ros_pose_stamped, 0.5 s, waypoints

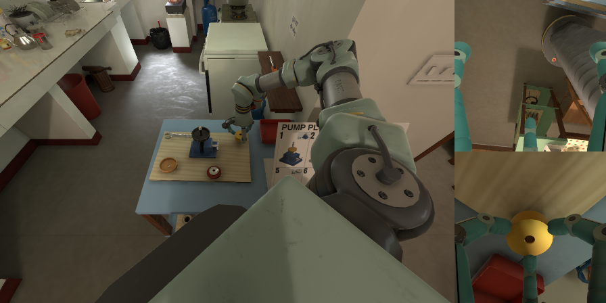R 459 -463 56, 0 0 -100, 84 -54 0, 47, tips 0 -33 137, 27 15 137, -27 15 136. L 421 230 428, 0 0 -100, 0 -100 0, 142, tips 0 82 147, 71 -41 147, -71 -41 147. Base. Head -41 53. Camera 83 -51 665, 45 -40 -80, -66 -75 0
right_pose: {position: {x: 0.4595, y: -0.4634, z: 0.0557}, orientation: {x: -0.877, y: -0.481, z: 0.000, w: 0.002}}
right_gripper: {position: 0.0470}
right_thumb: {thumb_x: 0.0000, thumb_y: -0.0326, thumb_z: 0.1367}
right_index: {index_x: 0.0266, index_y: 0.0151, index_z: 0.1366}
right_middle: {middle_x: -0.0274, middle_y: 0.0153, middle_z: 0.1363}
left_pose: {position: {x: 0.4209, y: 0.2296, z: 0.4283}, orientation: {x: -1.000, y: -0.001, z: 0.001, w: 0.001}}
left_gripper: {position: 0.1421}
left_thumb: {thumb_x: 0.0000, thumb_y: 0.0820, thumb_z: 0.1466}
left_index: {index_x: 0.0711, index_y: -0.0410, index_z: 0.1465}
left_middle: {middle_x: -0.0711, middle_y: -0.0410, middle_z: 0.1465}
base: {forward: 0.0000, left: 0.0000, turn_left: 0.000}
head: {pan: -0.720, tilt: 0.918}

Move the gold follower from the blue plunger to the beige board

right_pose: {position: {x: 0.4592, y: -0.4630, z: 0.0294}, orientation: {x: -0.877, y: -0.481, z: -0.002, w: 0.000}}
right_gripper: {position: 0.0323}
right_thumb: {thumb_x: 0.0000, thumb_y: -0.0246, thumb_z: 0.1339}
right_index: {index_x: 0.0170, index_y: 0.0093, index_z: 0.1326}
right_middle: {middle_x: -0.0179, middle_y: 0.0088, middle_z: 0.1321}
left_pose: {position: {x: 0.4206, y: 0.2295, z: 0.4285}, orientation: {x: -1.000, y: -0.001, z: 0.002, w: 0.000}}
base: {forward: 0.0000, left: -0.0003, turn_left: 0.000}
